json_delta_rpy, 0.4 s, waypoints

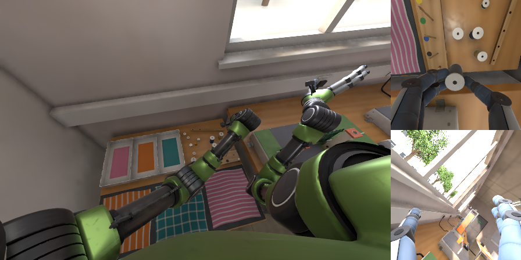R 463 -637 486, 49 -79 36, -68 -10 72, 126, tips 0 -75 146, 12 74 147, -12 74 147. L 465 -290 159, 0 0 -100, 99 -12 0, 22, tips 0 20 145, 12 -21 147, -12 -18 146. Base. Head -10 55. Camera 105 -16 791, 56 -10 -82, -17 -98 0

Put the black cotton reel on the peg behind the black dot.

{"right": {"position": {"x": -0.4, "y": 0.4, "z": 0.3}, "thumb": {"thumb_x": 0.0, "thumb_y": 0.1, "thumb_z": 0.0}, "index": {"index_x": 0.0, "index_y": -0.1, "index_z": 0.0}, "middle": {"middle_x": 0.0, "middle_y": -0.1, "middle_z": 0.0}}, "left": {"position": {"x": -57.1, "y": 22.7, "z": 0.4}, "rotation": {"roll": 0.3, "pitch": 0.0, "yaw": 6.4}, "grip": 0.05, "thumb": {"thumb_x": 0.0, "thumb_y": -9.0, "thumb_z": -3.0}, "index": {"index_x": 0.0, "index_y": 8.9, "index_z": -2.3}, "middle": {"middle_x": 0.0, "middle_y": 7.7, "middle_z": -2.1}}, "base": {"forward": 0.0, "left": -0.1, "turn_left": 0.0}}
